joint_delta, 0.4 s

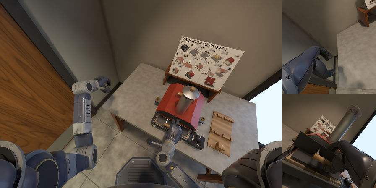R joints -25 -29 -12 92 -97 -66 116, 357 -205 165, 60 -33 -73, 63 -37 68, 44, tips 15 15 124, 24 74 126, 6 74 126, -10 43 56, -22 42 51. L joints 17 20 -9 92 18 -65 -18, 578 231 270, 20 -4 -98, -96 17 -21, 39, tips 15 -20 124, 24 -74 125, 6 -74 125, -10 -41 66, -21 -39 59. Torso joints 727. Base. Head 0 53. Camera 106 0 839, 60 0 -80, 0 -100 0

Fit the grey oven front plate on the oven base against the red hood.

R496511504468486494527485t502516498i499493499m500494498r500499500l501500500 L500500500500500500500499t500500500i500500500m500501500r500500499l500500500 B500500500 E500500
